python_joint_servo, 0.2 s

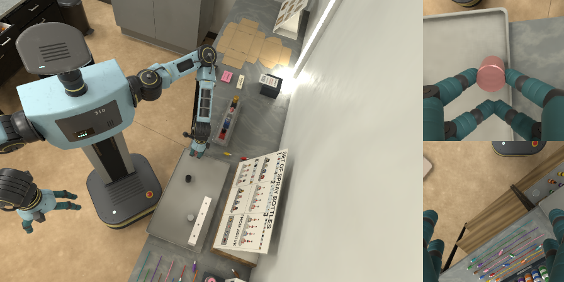R joints -19 131 45 121 132 -85 -38, 358 -202 399, 0 0 -100, 0 100 0, 112, tips 19 -66 131, 19 66 131, -19 66 131, -19 -66 131. L joints 81 106 -122 132 -118 59 156, 245 390 57, 0 0 -100, -55 83 0, 22, tips 19 17 130, 19 -22 132, -19 -5 127, -19 6 126. Torso joints 724. Base. Camera 711 15 1198, -37 35 -86, 51 85 13
right.servo_j([-0.339, 2.281, 0.783, 2.120, 2.303, -1.479, -0.659])
right.gripper.move(0.112)
right.move_thumb(0.019, -0.066, 0.131)
right.move_index(0.019, 0.066, 0.131)
right.move_middle(-0.019, 0.066, 0.131)
right.move_ring(-0.019, -0.066, 0.131)
left.servo_j([1.410, 1.850, -2.124, 2.300, -2.058, 1.032, 2.729])
left.gripper.move(0.022)
left.move_thumb(0.019, 0.017, 0.130)
left.move_index(0.019, -0.022, 0.132)
left.move_middle(-0.019, -0.005, 0.127)
left.move_ring(-0.019, 0.006, 0.126)
torso.move(0.724)
base.move(0.000, 0.000, 0.000)

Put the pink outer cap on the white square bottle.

right.servo_j([-0.338, 2.281, 0.784, 2.121, 2.303, -1.479, -0.659])
left.servo_j([1.408, 2.051, -1.987, 2.316, -1.920, 1.115, 2.484])
left.gripper.move(0.007)
left.move_thumb(0.019, -0.003, 0.122)
left.move_index(0.019, 0.012, 0.115)
left.move_middle(-0.019, 0.011, 0.117)
left.move_ring(-0.019, -0.010, 0.118)
